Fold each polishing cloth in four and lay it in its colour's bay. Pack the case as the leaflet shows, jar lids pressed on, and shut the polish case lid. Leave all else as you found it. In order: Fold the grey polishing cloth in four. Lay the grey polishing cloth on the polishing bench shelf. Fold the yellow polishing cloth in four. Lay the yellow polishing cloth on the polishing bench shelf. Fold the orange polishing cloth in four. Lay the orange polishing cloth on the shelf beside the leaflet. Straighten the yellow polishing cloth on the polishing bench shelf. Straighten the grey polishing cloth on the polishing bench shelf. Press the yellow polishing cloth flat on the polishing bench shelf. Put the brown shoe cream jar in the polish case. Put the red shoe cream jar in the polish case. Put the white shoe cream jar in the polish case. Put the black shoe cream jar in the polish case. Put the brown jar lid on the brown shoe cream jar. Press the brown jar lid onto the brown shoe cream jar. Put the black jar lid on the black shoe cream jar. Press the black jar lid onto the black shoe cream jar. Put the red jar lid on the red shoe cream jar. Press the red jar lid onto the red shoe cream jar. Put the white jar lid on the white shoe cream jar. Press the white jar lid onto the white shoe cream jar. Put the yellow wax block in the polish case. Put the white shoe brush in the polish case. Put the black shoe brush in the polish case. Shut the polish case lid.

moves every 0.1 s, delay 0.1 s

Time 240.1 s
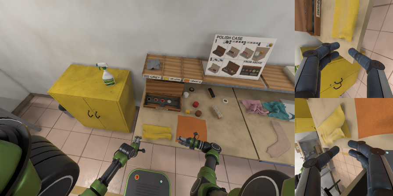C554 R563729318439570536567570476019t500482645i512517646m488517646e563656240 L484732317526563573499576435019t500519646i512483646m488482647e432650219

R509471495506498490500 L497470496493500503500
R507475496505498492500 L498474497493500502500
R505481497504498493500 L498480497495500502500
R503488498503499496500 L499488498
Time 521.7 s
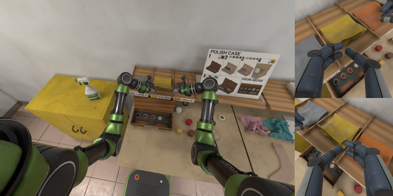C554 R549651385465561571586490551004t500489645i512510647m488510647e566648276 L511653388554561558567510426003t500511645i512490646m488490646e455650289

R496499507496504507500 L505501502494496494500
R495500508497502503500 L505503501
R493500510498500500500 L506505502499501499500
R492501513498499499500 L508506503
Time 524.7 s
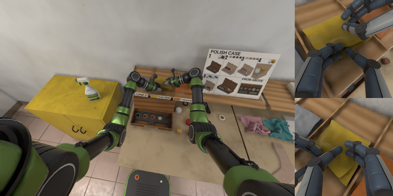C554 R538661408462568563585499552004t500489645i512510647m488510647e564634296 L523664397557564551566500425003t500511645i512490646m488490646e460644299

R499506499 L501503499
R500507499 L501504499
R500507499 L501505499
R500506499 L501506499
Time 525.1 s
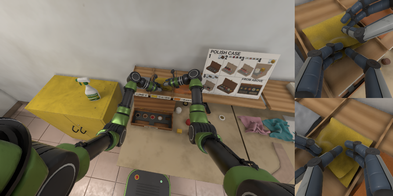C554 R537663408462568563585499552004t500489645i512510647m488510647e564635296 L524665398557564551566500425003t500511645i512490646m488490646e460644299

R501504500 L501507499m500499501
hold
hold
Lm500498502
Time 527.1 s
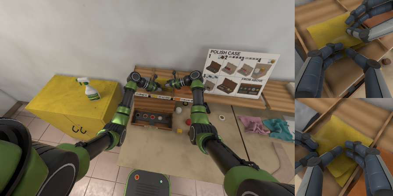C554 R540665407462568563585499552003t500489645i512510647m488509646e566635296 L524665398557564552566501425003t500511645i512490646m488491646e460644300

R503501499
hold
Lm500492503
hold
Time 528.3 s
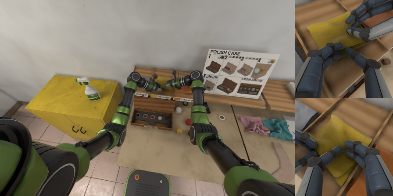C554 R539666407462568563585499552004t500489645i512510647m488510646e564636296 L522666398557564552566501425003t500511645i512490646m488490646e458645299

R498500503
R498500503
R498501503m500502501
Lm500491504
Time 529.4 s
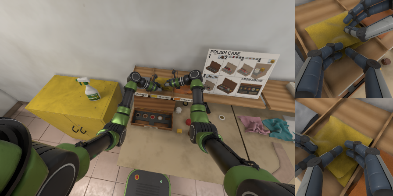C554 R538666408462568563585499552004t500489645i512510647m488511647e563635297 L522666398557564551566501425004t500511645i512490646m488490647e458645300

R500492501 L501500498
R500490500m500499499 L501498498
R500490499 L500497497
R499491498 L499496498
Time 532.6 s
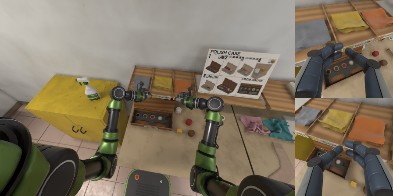C554 R554652367477557579596500528004t500489645i512510647m488510647e562656252 L502652374545558568583500445004t500511645i512490646m488490647e451656268

R502499496500499500500t500483500i500517500m500516500 L479496491504497498500
R503498494t500476500i500524500m500524500 L464494487507496497500
R503497492499499499500t500473500i500528500m500528500 L454493483509495496500
R503496492499499499500t500473500i500528500m500528500 L447492481510494495500
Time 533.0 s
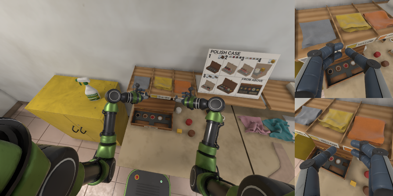C554 R555652366477557578596500529031t500475646i512523647m488523647e562656252 L496651372544554571585501447004t500511645i512490646m488490647e449657263

R503496492 L445493480511493495500
R504497492499499500500 L445493481511493495500
R504498492499499500500 L446493481511493495500
R505498492499499500500 L447492480511493496500
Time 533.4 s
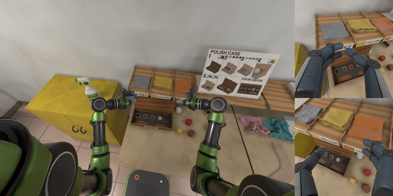C554 R556651364476559577595500530084t500449646i512550647m488550647e563656252 L477648366542542581588502453004t500511645i512490646m488490647e448658252

R505497491499499500500 L447493479511493496500
R505497491499498500500 L447492480511493495500
R504496491 L446493481511493495500
R504497491499499499500 L446492482511493495500
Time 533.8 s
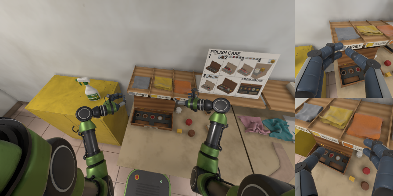C554 R558650361475559576595500531085t500448646i512551647m488551647e563656252 L459645360538529588592502460004t500511645i512490646m488490647e451658243

R504497491498499499500 L446493482510493495500
R505497491 L447493483510493495500
R505496491 L448493484510494496500
R504497492499499500500 L456494486509495497500
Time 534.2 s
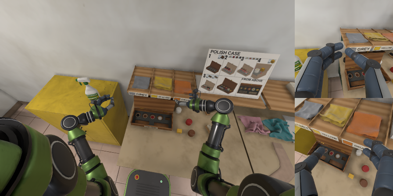C554 R559649359475561575595500532085t500448646i512551647m488551647e563656251 L442643355532517593594501467004t500511645i512490646m488490647e455657241

L466496489507496497500
R501498496 L479497493505497498500
L489498496
hold
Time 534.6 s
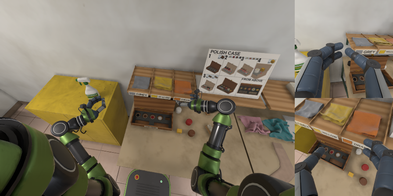C554 R560649357474561574594500533085t500448646i512551647m488551647e564656251 L432641352529509595596500471004t500511645i512490646m488490647e456657243

hold
hold
B500499500
B502491500
B505477500
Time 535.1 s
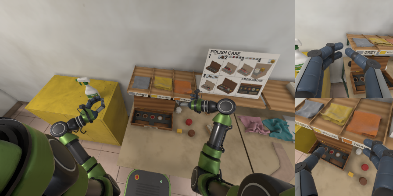C554 R560648357474561574594500533085t500448646i512551647m488551647e564656251 L431641352528508596596500472004t500511645i512490646m488490647e456657243

B508463501
B509455501
B509453500
B508459500
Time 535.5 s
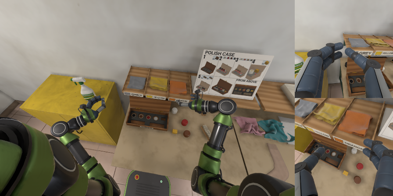C554 R563651355475562575594499533085t500448646i512551647m488551647e571659249 L434644350529508595596500471004t500511645i512490646m488490647e463660241

B506471500
B503488500
hold
hold
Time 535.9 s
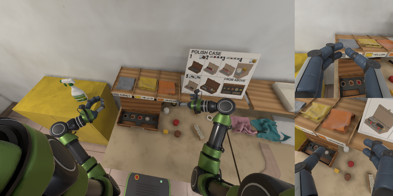C553 R556647358473561574594501533085t500448646i512551647m488551647e557655252 L427639352528509596596501472004t500511645i512490646m488490647e449656244

hold
hold
hold
hold
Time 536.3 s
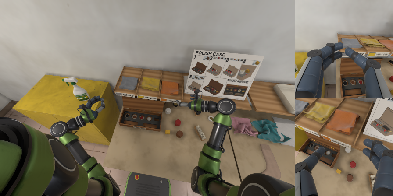C553 R560648357474562574594500533085t500448646i512551647m488551647e565657251 L431642352528508596596500472004t500511645i512490646m488490647e458657243

hold
R497499499
hold
hold
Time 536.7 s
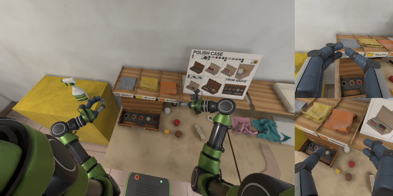C554 R557649356474561575595500533085t500448646i512551647m488551647e560657250 L428642351529508595596500471004t500511645i512490646m488490647e452658242

hold
hold
hold
R501500499 L501500499
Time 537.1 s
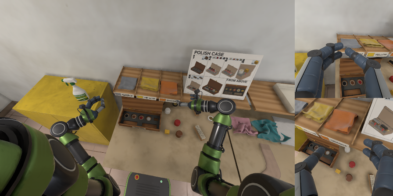C554 R558649356474561575595500533085t500448646i512551647m488551647e561657250 L429642351529508595596500471004t500511645i512490646m488490647e454658242

R500503499e500504500 L499503499e500504500
R499507498e500508500 L499508498e500508500
R499513498e500514500 L499513498e500514500
R500518499e500520501 L500518499e500520500
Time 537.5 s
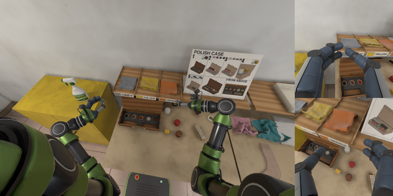C554 R558650356474561575595500533085t500448646i512551647m488551647e561658250 L428643351529508595596500471004t500511645i512490646m488490647e453658242

R500524499e500524501 L500523499e500524500
R500529499e500527499 L501529499e500527500
R500534499e499528497 L500534499e501528499
R500532499e499528498 L500532499e501528499
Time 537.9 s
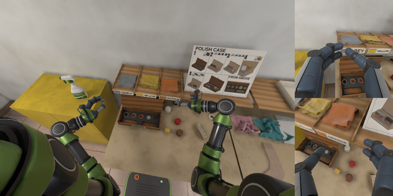C554 R560652355474561574594500533085t500448646i512551647m488551647e564659250 L431644350528508596596500472004t500511645i512490646m488490647e457660241

R500529499e500528499 L500529499e500528500
R500527499e500528500 L500527499e500528500
R500527499e500528500 L500527499e500528500
R500526499e500528501 L500526499e500528500
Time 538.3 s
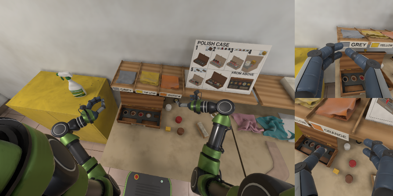C553 R557649357474561575595500533085t500448646i512551647m488551647e560657250 L428642352529508595596500471004t500511645i512490646m488490647e453657243

R500527499e500528500 L500527499e500528500
R500528498e500528500 L500528499e500528500
R500528498e500528500 L500528499e500528500
R500527498e500528501 L500527498e500528500
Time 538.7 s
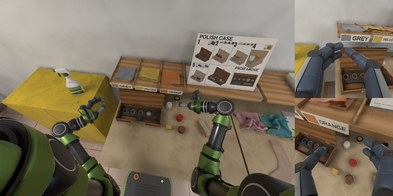C553 R554653359474561575595500533085t500448646i512551647m488551647e557659253 L425645355529508595596500471004t500511645i512490646m488490647e450660245

R500527499e500528501 L500527498e500528500
R500526499e500528501 L500527499e500528500
R500527499e500528501 L500528499e500528500
R500527499e500528501 L500527499e499528501
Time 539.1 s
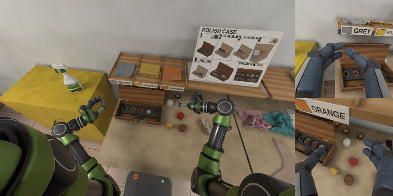C553 R560651357473561574594500534085t500448646i512551647m488551647e564657251 L431644351527508596596500473004t500511645i512490646m488490647e458658242

R500528499e500528500 L500527499e500528500
R500528499e500528500 L500527499e500528500
R500528499e500528500 L500528499e500528500
R500527499e500528500 L500528499e500528500
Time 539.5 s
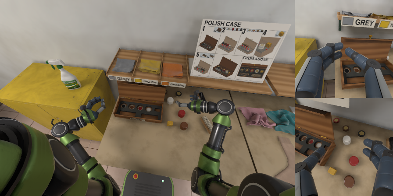C553 R559649358473561574594500535085t500448646i512551647m488551647e564655252 L430642350526508596596500473004t500511645i512490646m488490647e458656242

R500527499e500528501 L500527499e500528500
R500527499e500528501 L500527499e500528500
R500527499e500528501 L500527499e499528501
R500527499e500528501 L500527499e500528501
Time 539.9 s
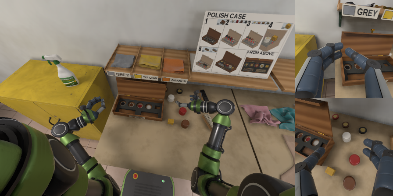C554 R559651356474561574594500533085t500448646i512551647m488551647e562657249 L430644350528508596596500472004t500511645i512490646m488490647e456658241

R500527499e500528501 L499527499e500528500
R500526499e500528501 L500527499e500528500
R500524499e501528502 L500524499e499528501
R500520499e501527503 L500520499e499528501
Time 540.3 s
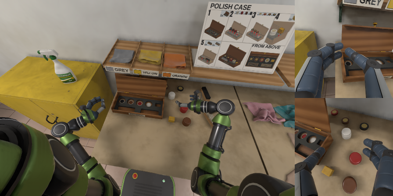C553 R559651358474561574594500533085t500448646i512551647m488551647e562658252 L429644353528508596596500472004t500511645i512490646m488490647e455658244

R500515499e501521503 L500515499e499522501
R500510499e501514502 L500509499e499514501
hold
R500502499
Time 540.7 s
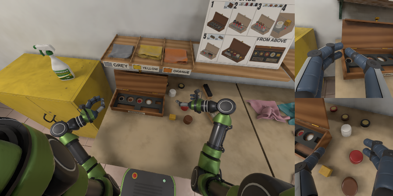C553 R560644358474561575594500533085t500448646i512551647m488551647e563652252 L430636353528508595596500471004t500511645i512490646m488490647e456652244

hold
hold
R502503495498501500500
R504505489496503499500
R506509483494504498500
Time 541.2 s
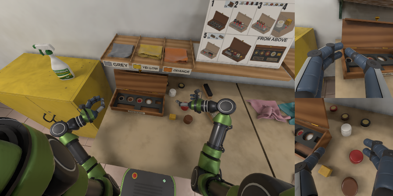C553 R560650357474562574594500533085t500448646i512551647m488551647e564658252 L431642351528508596596500472004t500511645i512490646m488490647e457658243

R507511479492505498500
R508512476490506498500
R509513475490507497500
R509514474490507497500 L500500499
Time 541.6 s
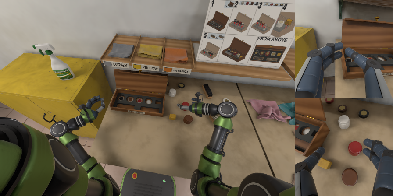C553 R562653351479568570596501528085t500448646i512551647m488551647e563658248 L431642351528508596596500472004t500511645i512490646m488490647e457658243

R509514474490506497500
R510514474489506497500
R510513475490506497500
R509511479491506498500
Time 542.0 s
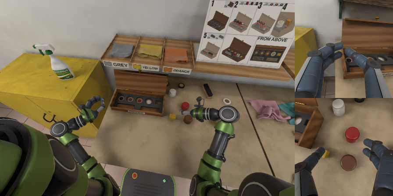C553 R566658343486576563598500521085t500448646i512551647m488551647e561659243 L431642351528508596596500472004t500511645i512490646m488490647e457658243

R506509484493505498500
R504509489
R502511494
R501514497499501500500
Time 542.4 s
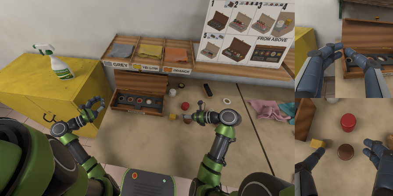C553 R568662337491582557599500516085t500448646i512551647m488551647e560659240 L431642351528508596596500472004t500511645i512490646m488490647e457658243

R501518498500501500500
R500520498500502500500
R500521498
R500522498500502500500
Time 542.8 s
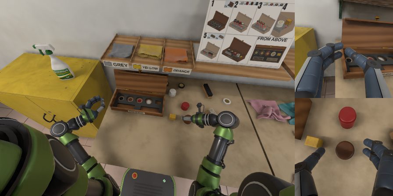C553 R569667337492582557599500514085t500448646i512551647m488551647e558659237 L431642351528508596596500472004t500511645i512490646m488490647e457658243

R500522498
R500518498
R499513498
R499508498500501500500
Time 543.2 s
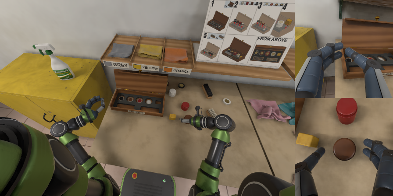C553 R569674336493582557599500513085t500448646i512551647m488551647e557659234 L431642351528508596596500472004t500511645i512490646m488490647e457658243

hold
hold
hold
hold
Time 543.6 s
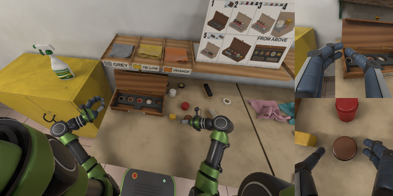C553 R568676336493582557599500512085t500448646i512551647m488551647e556659233 L431642352528508596596500472004t500511645i512490646m488490647e457658243

R501499499t500504500i500496500m500496500
R501499500
R502499500t500504500m500496500
Rt500504500i500496500m500496500
Rt500504500i500496500m500495500
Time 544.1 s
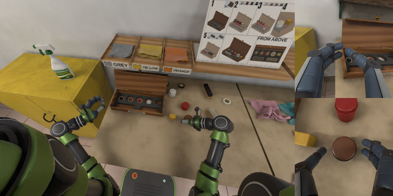C553 R569676336493582557599500512078t500452646i512547647m488547647e557659233 L431642352528508596596500472004t500511645i512490646m488490647e457658243

Rt500504500i500496500
Rt500505500i500496500m500495500
Rt500505500i500495500m500495500
Rt500505500i500495500m500495500
